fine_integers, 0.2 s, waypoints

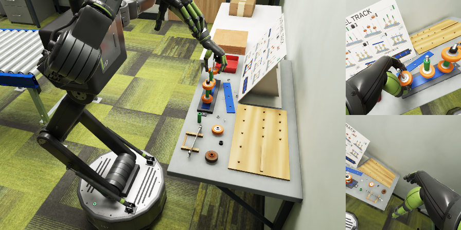R 405 -134 1282, 0 0 -100, 100 0 0, 96, tips 15 -12 123, 21 106 124, 4 106 125, -13 107 122, -28 104 102. L 460 285 899, 0 -31 -95, -100 0 0, 42, tips 16 -16 124, 24 -72 125, 6 -73 125, -10 -43 58, -22 -41 52. Base. Camera 595 -816 1599, -22 71 -67, 96 27 -3
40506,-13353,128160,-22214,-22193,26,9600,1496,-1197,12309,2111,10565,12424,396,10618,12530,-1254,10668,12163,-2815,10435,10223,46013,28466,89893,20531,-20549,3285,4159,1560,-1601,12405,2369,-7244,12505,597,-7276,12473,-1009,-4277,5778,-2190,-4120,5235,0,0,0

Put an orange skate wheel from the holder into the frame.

40501,-13388,128156,-22214,-22190,24,9600,1493,-1193,12310,2112,10562,12425,393,10616,12531,-1256,10666,12164,-2816,10434,10224,46016,28576,88126,19908,-19920,4281,2700,1572,-2388,12327,2331,-6944,12455,604,-6866,12385,-1014,-4283,5779,-2092,-4120,5223,-5,-1,1
